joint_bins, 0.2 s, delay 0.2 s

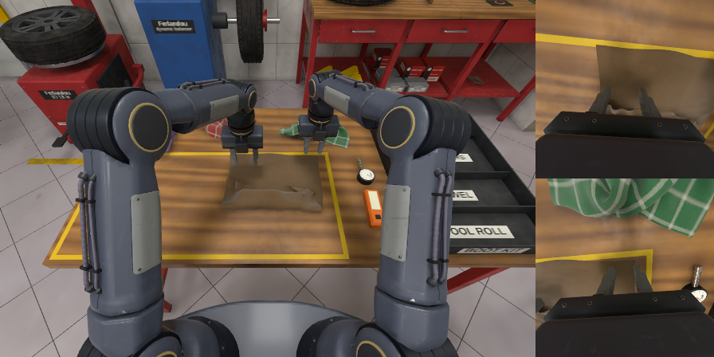R joints -11 53 -3 61 -18 71 15, 611 -144 42, 0 0 -100, 0 -100 0, 33. L joints -23 49 -8 73 -15 66 24, 556 69 49, 0 0 -100, 1 -100 0, 50. Torso joints 429. Base. Head 0 52. Camera 49 0 615, 61 0 -79, 0 -100 0

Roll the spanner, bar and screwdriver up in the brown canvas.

128 128 128 128 128 128 128 76 117 120 128 146 127 122 140 138 128 128 128 128 128 128
